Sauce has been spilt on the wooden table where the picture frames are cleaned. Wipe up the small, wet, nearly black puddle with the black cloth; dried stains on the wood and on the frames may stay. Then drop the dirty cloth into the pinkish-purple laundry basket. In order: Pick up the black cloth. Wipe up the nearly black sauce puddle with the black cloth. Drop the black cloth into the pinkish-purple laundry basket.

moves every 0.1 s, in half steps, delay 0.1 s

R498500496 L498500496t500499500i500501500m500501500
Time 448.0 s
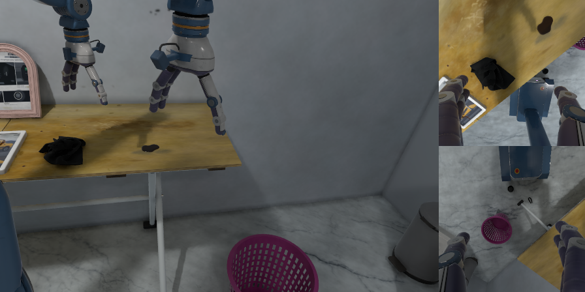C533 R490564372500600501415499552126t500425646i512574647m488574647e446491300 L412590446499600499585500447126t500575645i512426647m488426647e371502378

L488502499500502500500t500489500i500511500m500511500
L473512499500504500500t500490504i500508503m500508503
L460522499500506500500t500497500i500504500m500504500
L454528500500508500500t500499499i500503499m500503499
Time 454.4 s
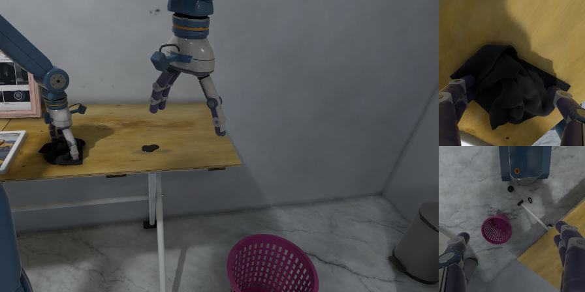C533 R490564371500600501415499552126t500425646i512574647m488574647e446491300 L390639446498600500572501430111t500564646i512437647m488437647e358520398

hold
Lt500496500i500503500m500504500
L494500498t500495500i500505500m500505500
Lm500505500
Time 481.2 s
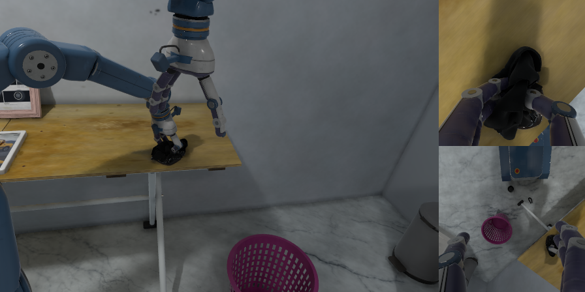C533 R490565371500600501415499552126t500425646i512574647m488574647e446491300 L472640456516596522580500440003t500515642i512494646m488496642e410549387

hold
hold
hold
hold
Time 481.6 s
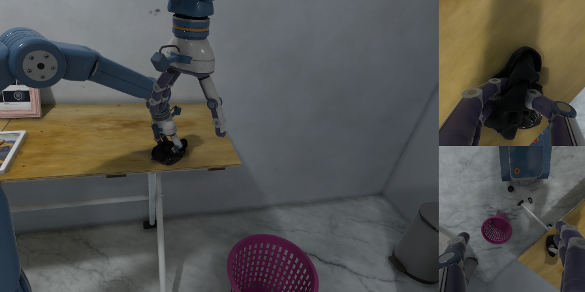C533 R490565371500600501415499552126t500425646i512574647m488574647e446491300 L472640456516596522580500440003t500515642i512494646m488496642e410549387

hold
hold
hold
hold
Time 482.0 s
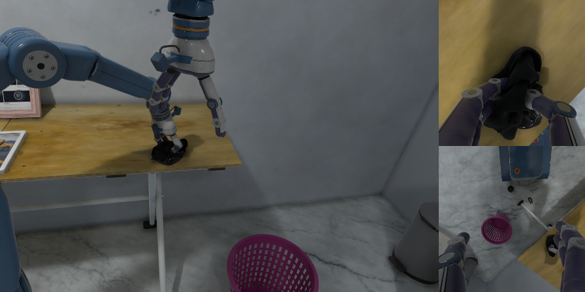C533 R490565371500600501415499552126t500425646i512574647m488574647e446491300 L472640456516596522580500440003t500515642i512494646m488496642e410549387

hold
hold
hold
hold
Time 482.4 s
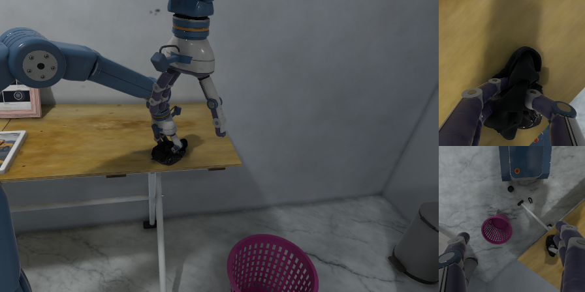C533 R490565371500600501415499552126t500425646i512574647m488574647e446491300 L472640456516596522580500440003t500515642i512494646m488496642e410549387

hold
hold
hold
hold
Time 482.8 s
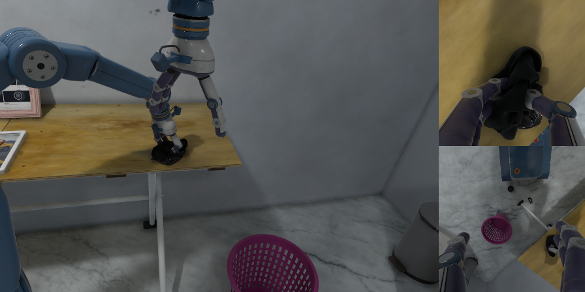C533 R490565371500600501415499552126t500425646i512574647m488574647e446491300 L472640456516596522580500440003t500515642i512494646m488496642e410549387

hold
hold
hold
hold
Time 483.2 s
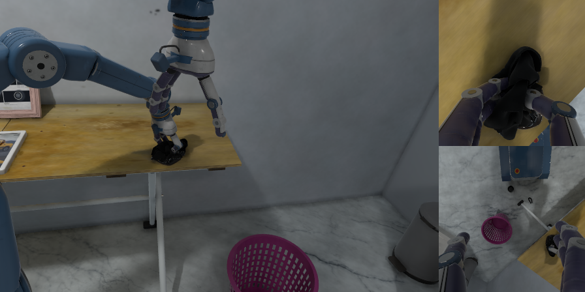C533 R490565371500600501415499552126t500425646i512574647m488574647e446491300 L472640456516596522580500440003t500515642i512494646m488496642e410549387

hold
hold
hold
hold
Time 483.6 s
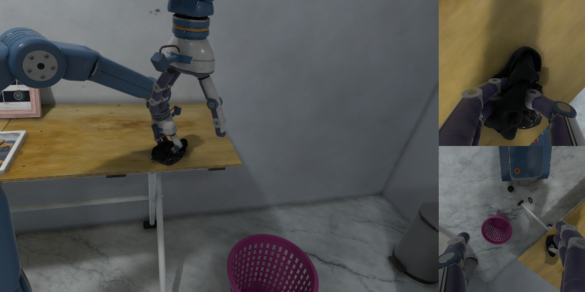C533 R490565371500600501415499552126t500425646i512574647m488574647e446491300 L472640456516596522580500440003t500515642i512494646m488496642e410549387

hold
hold
hold
hold
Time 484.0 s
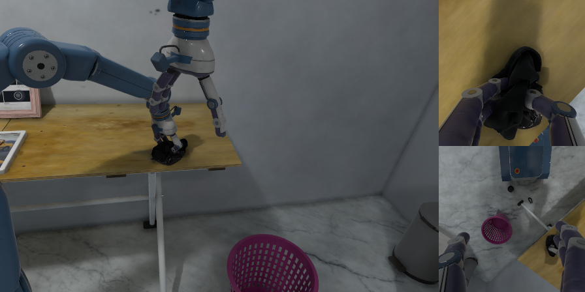C533 R490565371500600501415499552126t500425646i512574647m488574647e446491300 L472640456516596522580500440003t500515642i512494646m488496642e410549387

hold
hold
hold
hold
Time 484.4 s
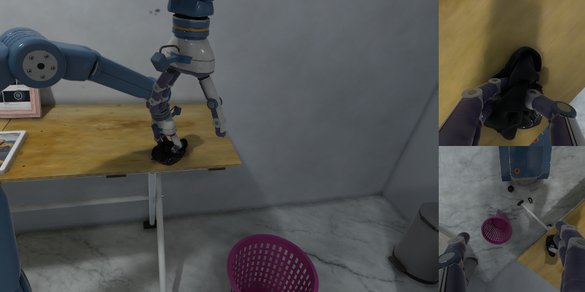C533 R490565371500600501415499552126t500425646i512574647m488574647e446491300 L472640456516596522580500440003t500515642i512494646m488496642e410549387

hold
hold
hold
hold
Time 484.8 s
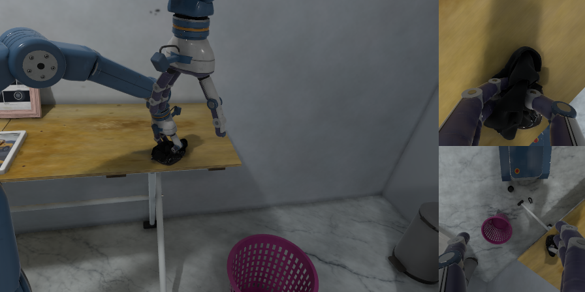C533 R490565371500600501415499552126t500425646i512574647m488574647e446491300 L472640456516596522580500440003t500515642i512494646m488496642e410549387

hold
hold
hold
hold
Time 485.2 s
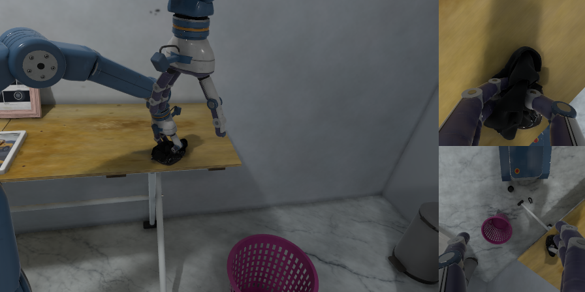C533 R490565371500600501415499552126t500425646i512574647m488574647e446491300 L472640456516596522580500440003t500515642i512494646m488496642e410549387

hold
hold
hold
hold
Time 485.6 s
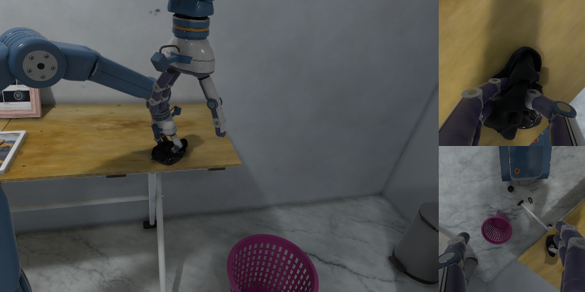C533 R490565371500600501415499552126t500425646i512574647m488574647e446491300 L472640456516596522580500440003t500515642i512494646m488496642e410549387

hold
hold
hold
hold
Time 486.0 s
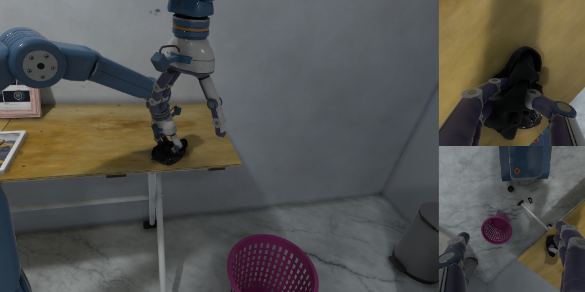C533 R490565371500600501415499552126t500425646i512574647m488574647e446491300 L472640456516596522580500440003t500515642i512494646m488496642e410549387

hold
hold
hold
hold
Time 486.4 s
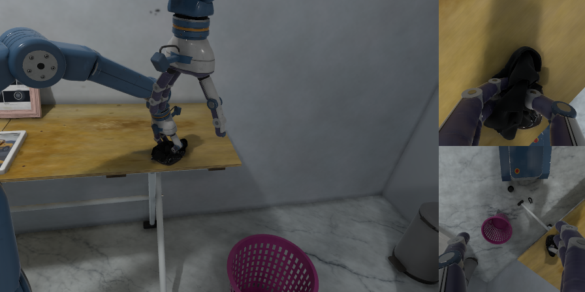C533 R490565371500600501415499552126t500425646i512574647m488574647e446491300 L472640456516596522580500440003t500515642i512494646m488496642e410549387

hold
hold
hold
hold
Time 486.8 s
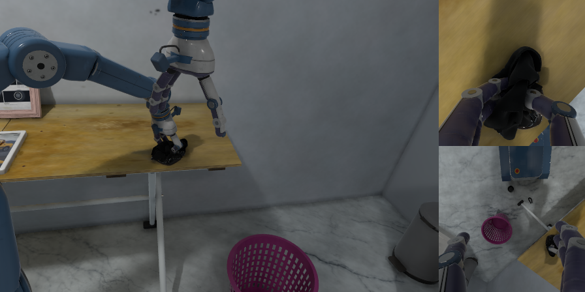C533 R490565371500600501415499552126t500425646i512574647m488574647e446491300 L472640456516596522580500440003t500515642i512494646m488496642e410549387

hold
hold
hold
hold
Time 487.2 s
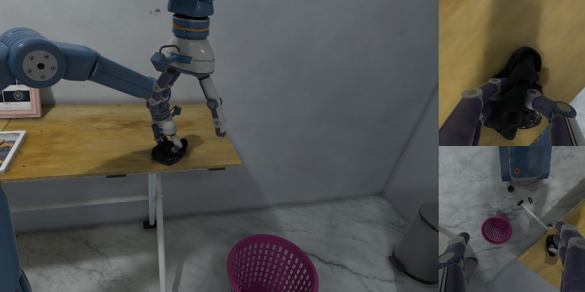C533 R490565371500600501415499552126t500425646i512574647m488574647e446491300 L472640456516596522580500440003t500515642i512494646m488496642e410549387

hold
hold
hold
hold
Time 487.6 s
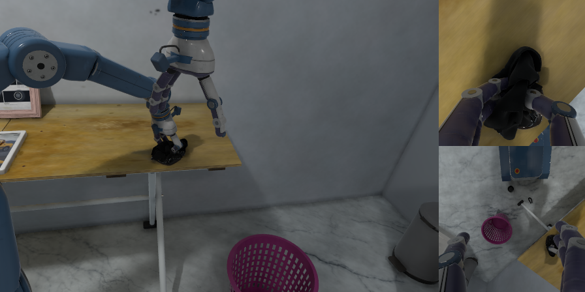C533 R490565371500600501415499552126t500425646i512574647m488574647e446491300 L472640456516596522580500440003t500515642i512494646m488496642e410549387

hold
hold
hold
hold
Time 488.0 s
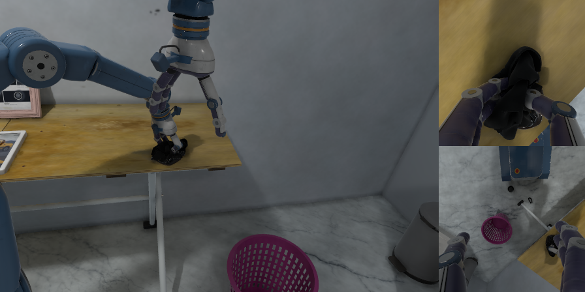C533 R490565371500600501415499552126t500425646i512574647m488574647e446491300 L472640456516596522580500440003t500515642i512494646m488496642e410549387

hold
hold
hold
hold
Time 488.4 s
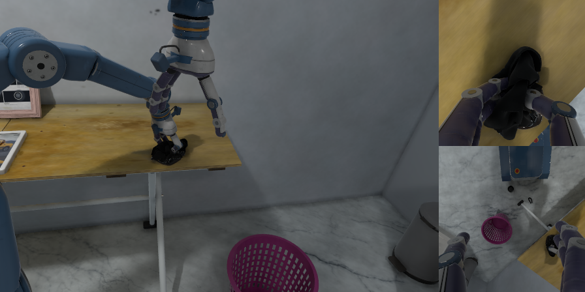C533 R490565371500600501415499552126t500425646i512574647m488574647e446491300 L472640456516596522580500440003t500515642i512494646m488496642e410549387

hold
hold
hold
hold
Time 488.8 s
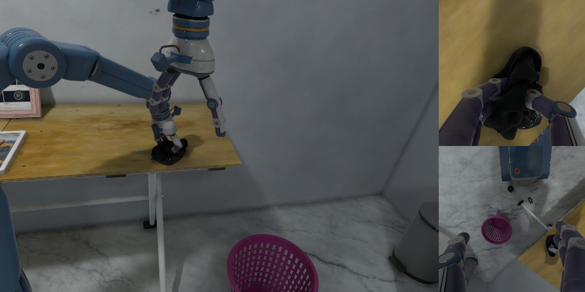C533 R490565371500600501415499552126t500425646i512574647m488574647e446491300 L472640456516596522580500440003t500515642i512494646m488496642e410549387

hold
hold
hold
hold
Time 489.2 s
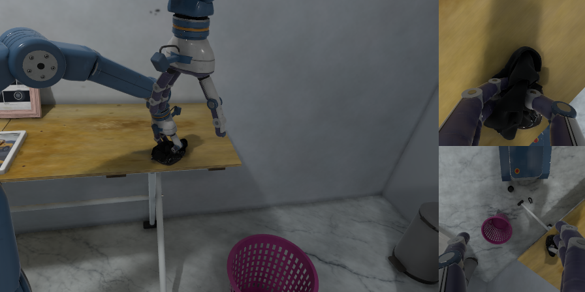C533 R490565371500600501415499552126t500425646i512574647m488574647e446491300 L472640456516596522580500440003t500515642i512494646m488496642e410549387

hold
hold
L493504489
L493496489
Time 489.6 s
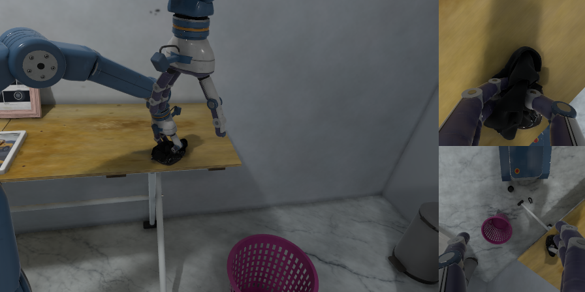C533 R490565371500600501415499552126t500425646i512574647m488574647e446491300 L472640456516596521580500440003t500515642i512494646m488496642e410549387

L493486489
L493476489500502500500
L493472489500504500500
L493468489
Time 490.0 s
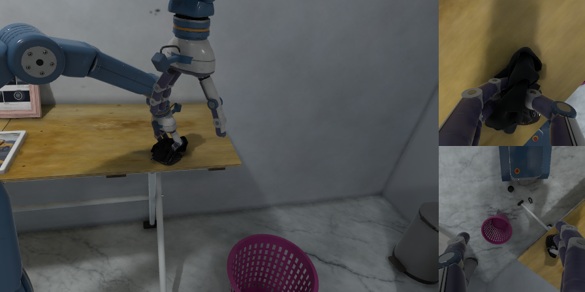C533 R490565371500600501415499552126t500425646i512574647m488574647e446491300 L472637456516596521580500440003t500515642i512494646m488496643e410547386

L493468489497504500500
L495470486497504500500
L497468485500506500500
L497474478500506500500
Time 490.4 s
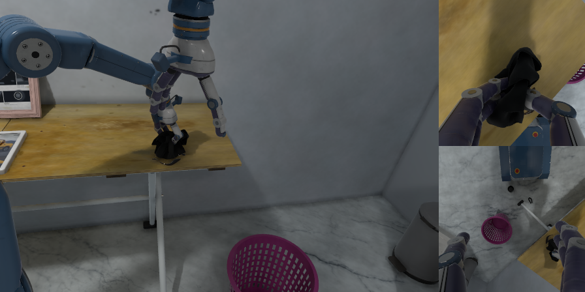C533 R490565371500600501415499552126t500425646i512574647m488574647e446491300 L473631456516597520579500438003t500515642i512494646m488496643e409543386

L500474474500506500500
L501478476
L499482482500504500500
L498490486
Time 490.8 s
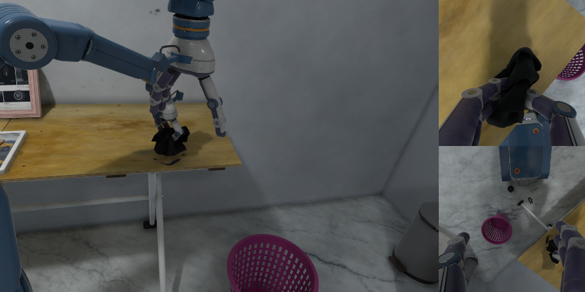C533 R490565371500600501415499552126t500425646i512574647m488574647e446491300 L473625452517596520576500435003t500515642i512494646m488496643e410538383

hold
hold
L496498492
hold
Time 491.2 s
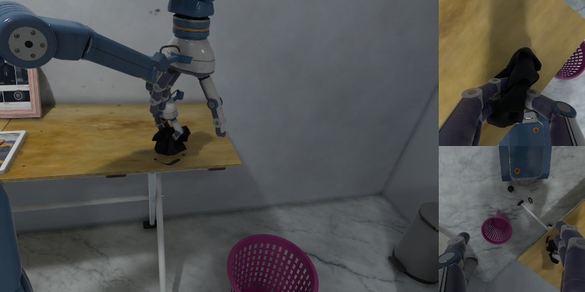C533 R490565371500600501415499552126t500425646i512574647m488574647e446491300 L474624452517597520576500435003t500515642i512494646m488496643e410537382

hold
hold
hold
hold
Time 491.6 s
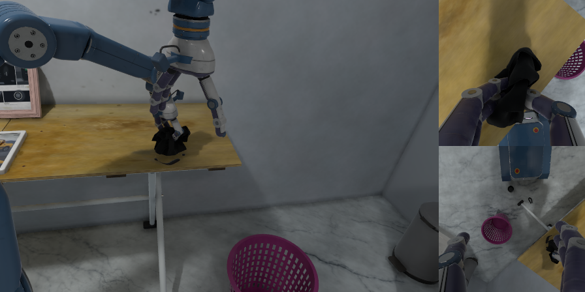C533 R490565371500600501415499552126t500425646i512574647m488574647e446491300 L474624452517597520576500435003t500515642i512494646m488496643e410537382

hold
hold
hold
hold
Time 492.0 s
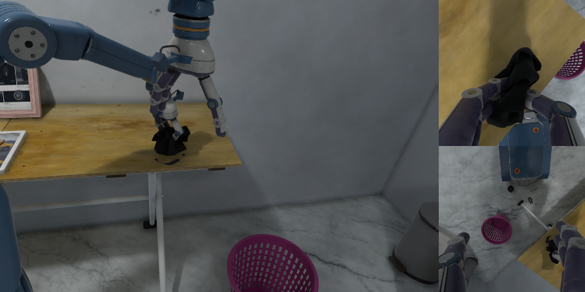C533 R490565371500600501415499552126t500425646i512574647m488574647e446491300 L474624452517597520576500435003t500515642i512494646m488496643e410537382

hold
hold
hold
hold
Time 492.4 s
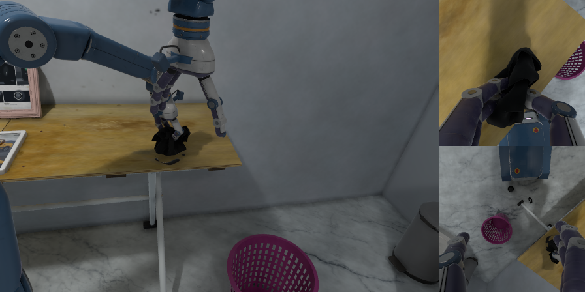C533 R490565371500600501415499552126t500425646i512574647m488574647e446491300 L474624452517597520576500435003t500515642i512494646m488496643e410537382

hold
hold
hold
hold
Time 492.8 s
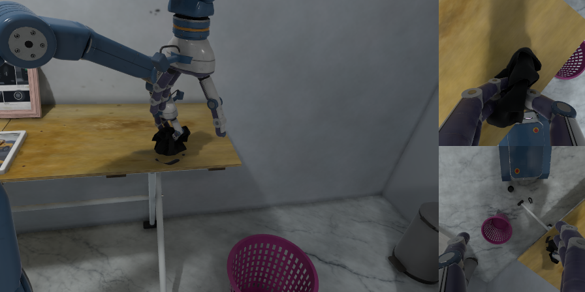C533 R490565371500600501415499552126t500425646i512574647m488574647e446491300 L474624452517597520576500435003t500515642i512494646m488496643e410537382

hold
hold
hold
hold
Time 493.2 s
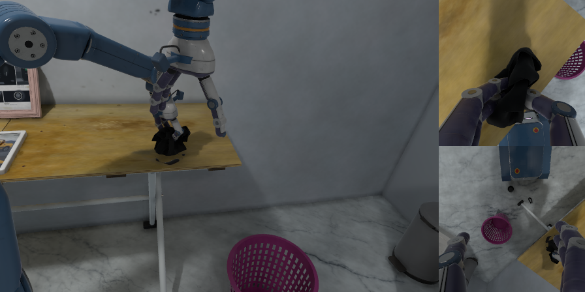C533 R490565371500600501415499552126t500425646i512574647m488574647e446491300 L474624452517597520576500435003t500515642i512494646m488496643e410537382

hold
hold
L499498489501502498500
L501500486502504497500
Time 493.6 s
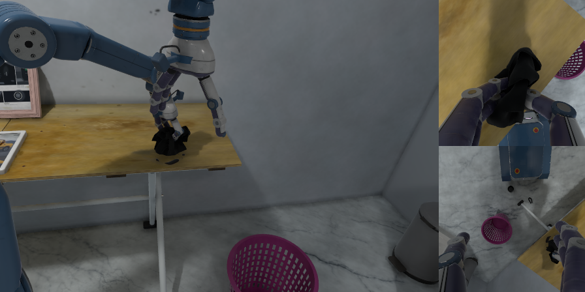C533 R490565371500600501415499552126t500425646i512574647m488574647e446491300 L474624452517597520576500435003t500515642i512494646m488496643e410537382

L502500484
L502500484502502497500
L502500484502504497500
L502500481502504497500
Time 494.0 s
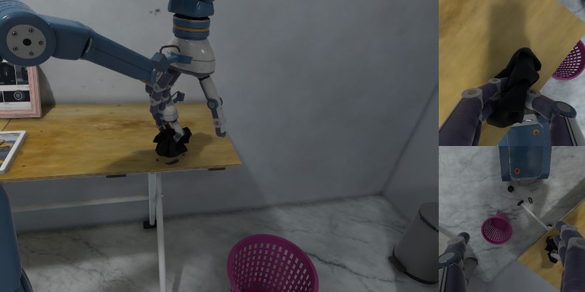C533 R490565371500600501415499552126t500425646i512574647m488574647e446491300 L475625450519596521575500434003t500515642i512494646m488496643e410536380

L504500482
L504500482502502497500
L502500484502504497500
L501502486502504497500
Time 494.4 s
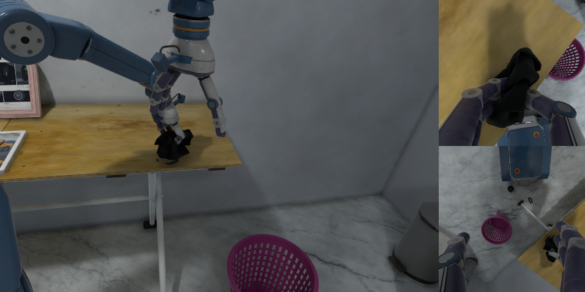C533 R490565371500600501415499552126t500425646i512574647m488574647e446491300 L476626448521595523574500432003t500515642i512494646m488496643e411534378

L503504487502504497500
L503506487502504497500
L503506487
L501506486501502496500
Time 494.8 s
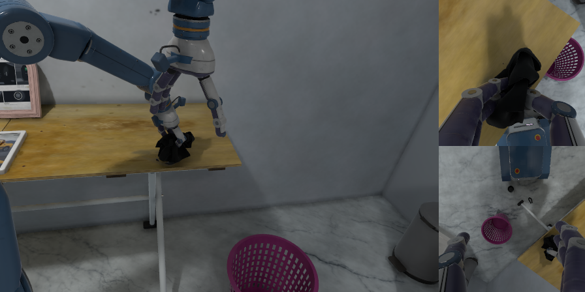C533 R490565371500600501415499552126t500425646i512574647m488574647e446491300 L477627447523594524572500431003t500515642i512494646m488496642e412534377

L501506486501504496500
L501504488502504497500
L501506488502504497500
L501508488
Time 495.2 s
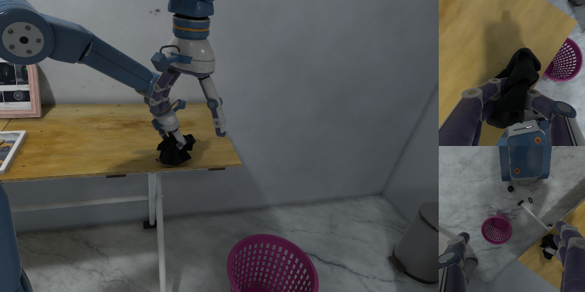C533 R490565371500600501415499552126t500425646i512574647m488574647e446491300 L478629445526593525571500429003t500515642i512494646m488496642e412533376

L500508490501502498500
L499508492501502498500
L499508492501502498500
L501508493501502498500
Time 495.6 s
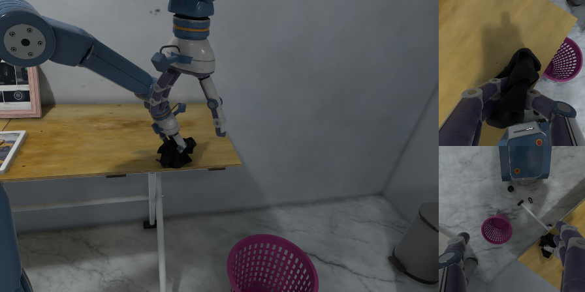C533 R490565371500600501415499552126t500425646i512574647m488574647e446491300 L479632445527593526570500429003t500515642i512494646m488496642e413534376

L501508493501502498500
L498508493
L498510493
L498508493
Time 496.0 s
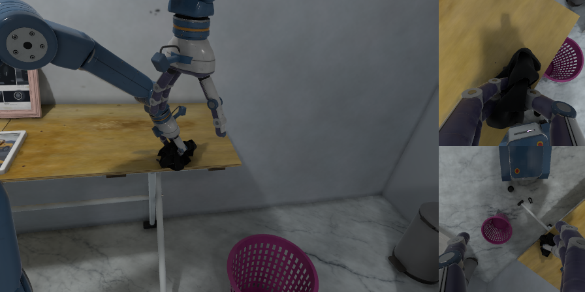C533 R490565371500600501415499552126t500425646i512574647m488574647e446491300 L479634445527592527570500428003t500515642i512494646m488496642e413535376

L498508493
L498508493
L498508493
L498508493
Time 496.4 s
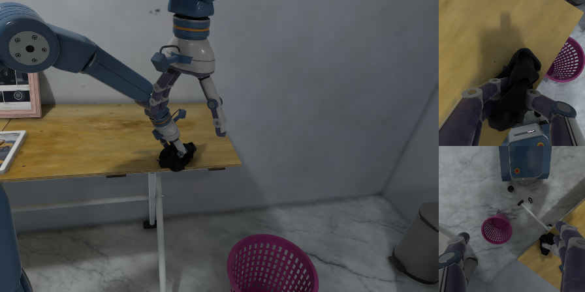C533 R490565371500600501415499552126t500425646i512574647m488574647e446491300 L479637445527592527570500428003t500515642i512494646m488496642e414537377

L498508493
L498506493
L498504493
L498504493
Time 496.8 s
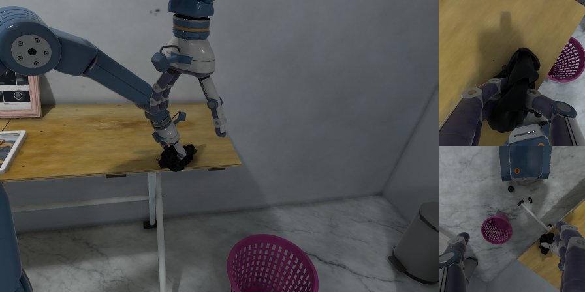C533 R490565371500600501415499552126t500425646i512574647m488574647e446491300 L479639445527592527570500428003t500515642i512494646m488496642e414538378

L498504493
L498504493
L498504493
L499506492
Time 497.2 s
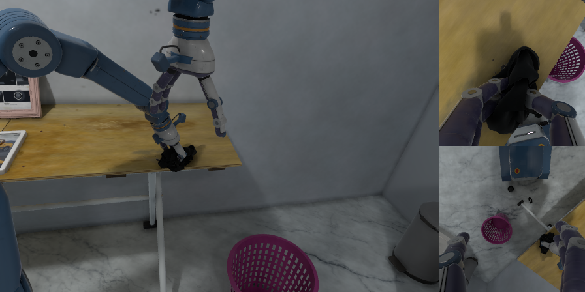C533 R490565371500600501415499552126t500425646i512574647m488574647e446491300 L479640445527592527570500428003t500515642i512494646m488496642e414539378

R498500496 L498496493
L498496493
hold
hold
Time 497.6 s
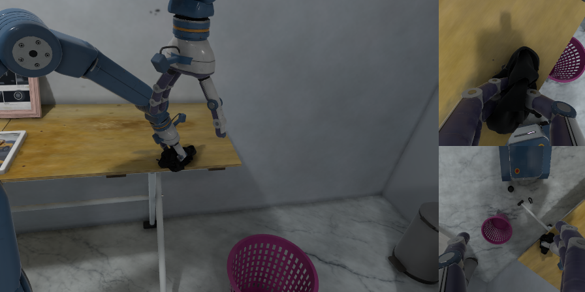C533 R490565371500600501415499552126t500425646i512574647m488574647e446491300 L479640445527592527570500428003t500515642i512494646m488496642e414539378

R497498498
hold
hold
hold
